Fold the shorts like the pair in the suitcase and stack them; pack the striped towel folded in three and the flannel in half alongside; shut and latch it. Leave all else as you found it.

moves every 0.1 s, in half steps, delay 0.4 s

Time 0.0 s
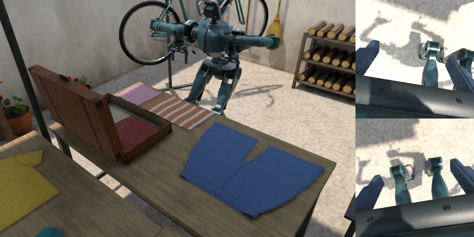C535 R503717740500600501421500561110e460667801 L584716690500600500421500561110e656673708

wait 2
B502503502
B505506503
B508508505
B510510506
B511513508
B513516509
B516518511
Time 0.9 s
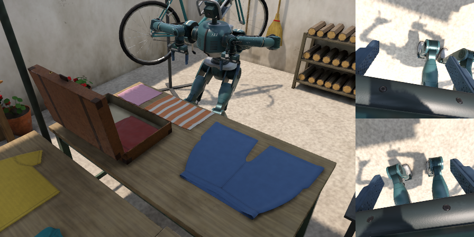C535 R504717738500600501420500560110e461667800 L585715688500600500420500560110e657673707

B518520512
B520523513
B522525514
B524527516
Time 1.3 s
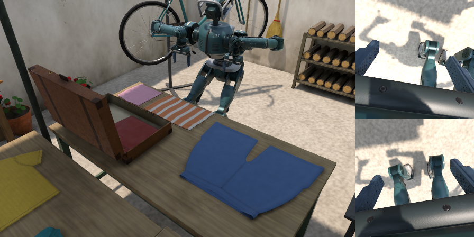C535 R508717728500600501419500558110e462667790 L590715681500600499419500558110e661673702

B525529517
B527531518
B528533519
B530535521
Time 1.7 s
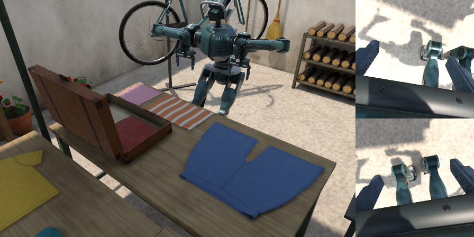C535 R514717712500600501416499555110e466667773 L598716668500600500417500555110e668673692

B531536521
B532537522
B532537522
B533539523
